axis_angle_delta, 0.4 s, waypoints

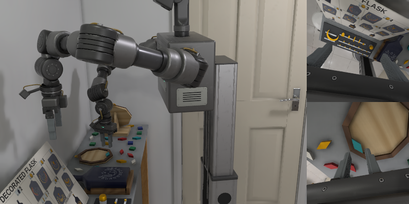R 396 -285 74, 0 0 -100, 85 -52 0, 32. L 532 292 395, 0 0 -100, 0 -100 0, 110. Base. Camera 309 1408 814, -9 -95 -29, -99 10 -3

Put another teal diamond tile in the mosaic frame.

right position: -9.1 -12.2 -0.5; rotation: -0.01 0.00 -1.00 22.7
left position: 0.0 0.0 0.0
base: 0.0 0.0 0.0
